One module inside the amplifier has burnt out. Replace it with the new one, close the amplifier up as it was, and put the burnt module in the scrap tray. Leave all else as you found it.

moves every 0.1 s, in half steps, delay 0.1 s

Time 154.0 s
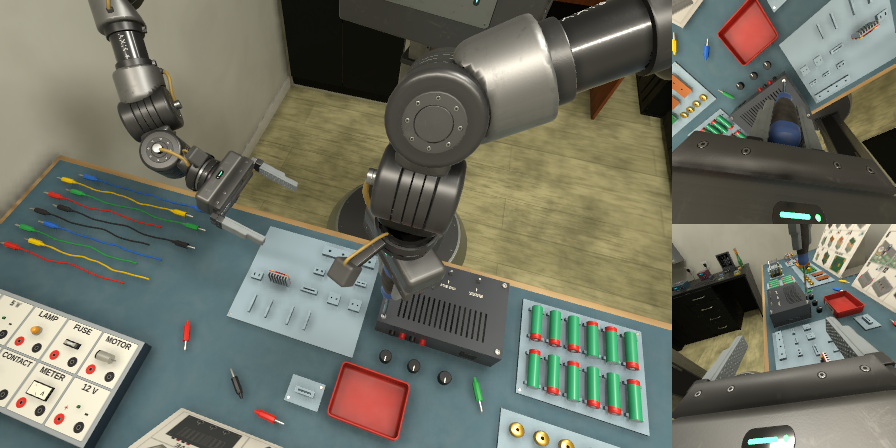C558 R475640340589526461460500408110e404580419 L518627302500600500470500595029e573528311

L500498500500608500500e500500498
L500498500500608500500e500496502
L500500500502608500500e500498502
L500498500500598500500e500500502
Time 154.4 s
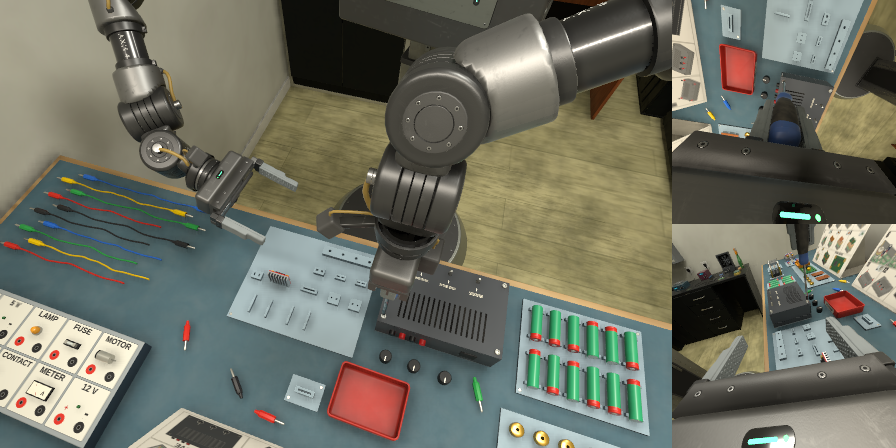C558 R475640340589526461460500408110e404580419 L518627301500600500543500590029e573528310

L500500500500578500500e502508496
L500502500500552500500e502508496
hold
L500498500500506500500
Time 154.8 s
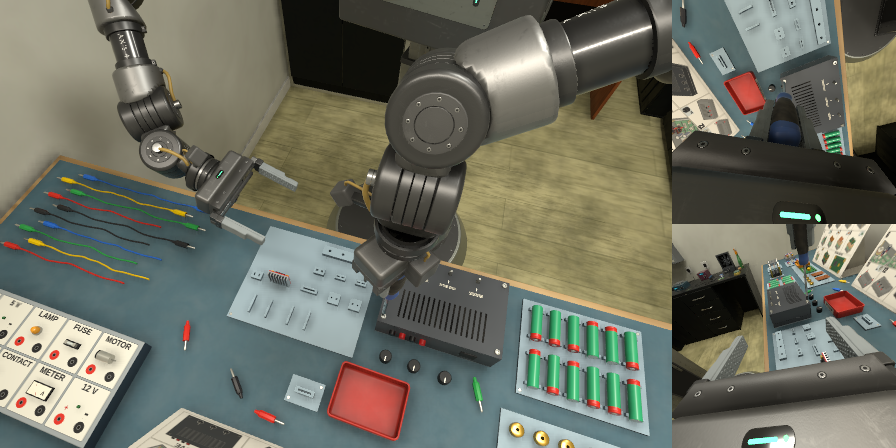C558 R475640340589526461460500408110e404580420 L518627301500600500580500561029e573529310

hold
hold
L502504500
L502508500
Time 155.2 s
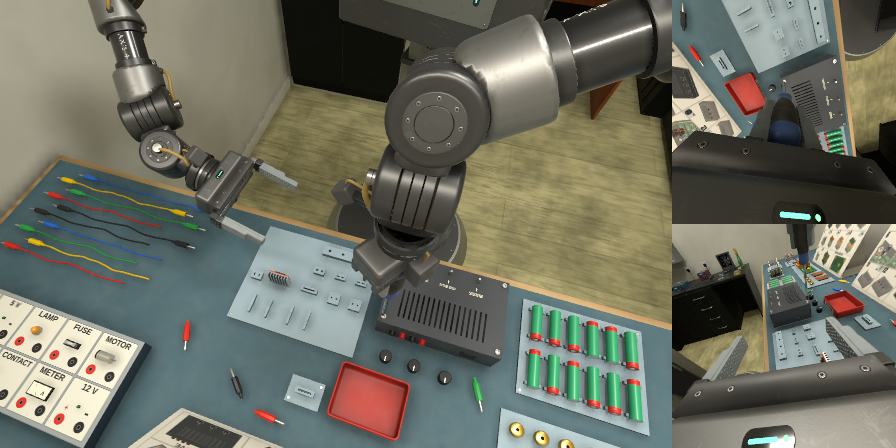C558 R475640340589526461460500408110e404580420 L518627301500600500580500560029e573529310

L502510500
L500508500
L498506502
L498506502500498500500
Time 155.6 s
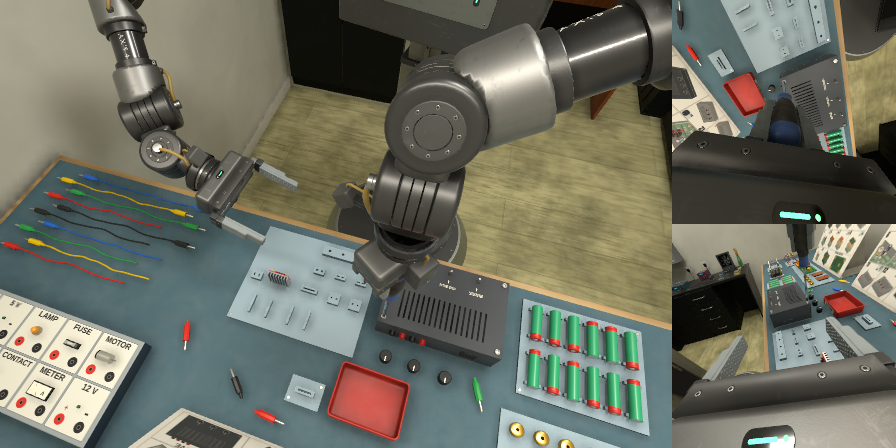C558 R475640340589526461460500408110e404580420 L518628301500600500580500560029e573530310

L500506500500480500500
L500504498500456502500
L500504498502426502500
L500504498500406502500
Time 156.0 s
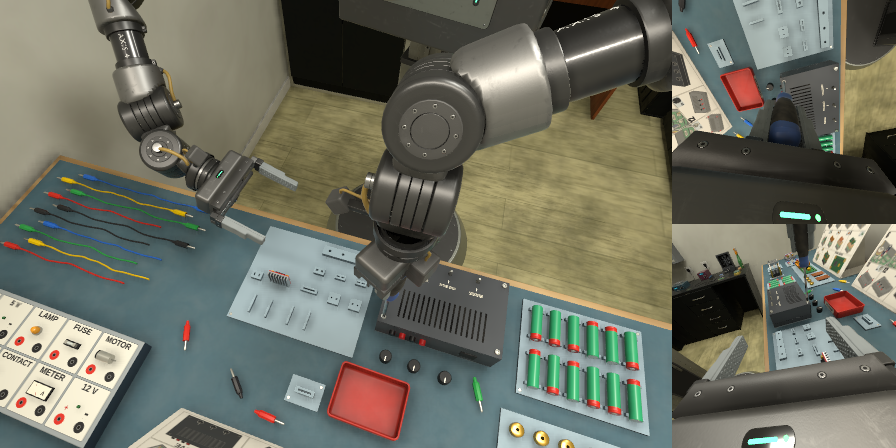C558 R475640340589526461460500408110e404580420 L518628301501600500567500574029e573530310

L500504500500394502500
L500504500500388500500
L498504500500388500500
L498504500500390500500
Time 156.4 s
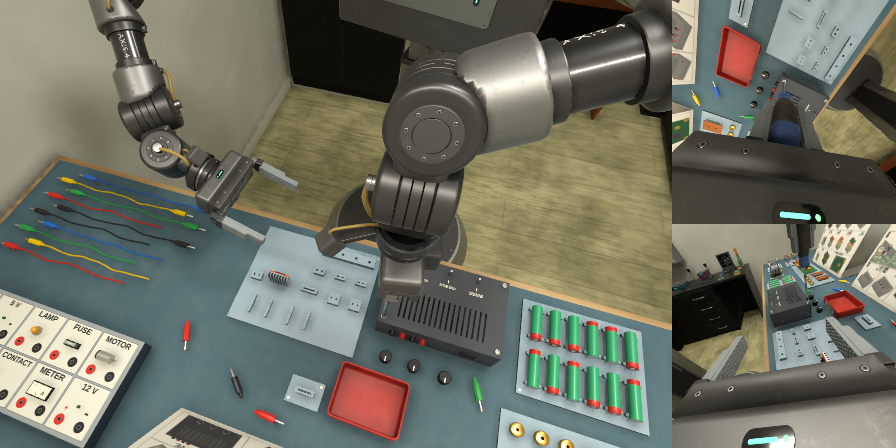C558 R475640340589526461460500408110e404580420 L518628301500600500512500599029e575535307

L500504500500388502500e507520491
L500504500500388502500e509514493
L500504500500388502500e504502498
L500504502500390502500e502506498
